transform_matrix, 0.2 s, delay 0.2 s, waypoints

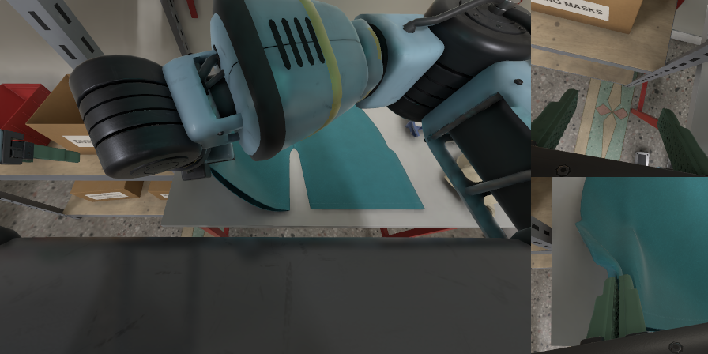R 402 112 898, 45 7 -89, 17 -98 1, 3. L 392 413 910, 43 0 -90, 0 -100 0, 80. Base. Head 0 63. Camera 207 2 1190, 46 0 -89, 0 -100 0
right matrix: 0.875 0.173 0.453 0.402 0.159 -0.985 0.070 0.112 0.458 0.010 -0.889 0.898; gripper: 0.003
left matrix: 0.905 -0.002 0.425 0.392 -0.002 -1.000 0.001 0.413 0.425 -0.002 -0.905 0.910; gripper: 0.080
base: 0.000 0.000 0.000
head: 0.002 1.098

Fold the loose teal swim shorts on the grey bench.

right matrix: 0.873 0.180 0.453 0.403 0.165 -0.984 0.074 0.111 0.459 0.010 -0.888 0.897; gripper: 0.000
left matrix: 0.905 -0.002 0.425 0.393 -0.003 -1.000 0.002 0.412 0.425 -0.003 -0.905 0.910
base: 0.010 -0.063 -0.004
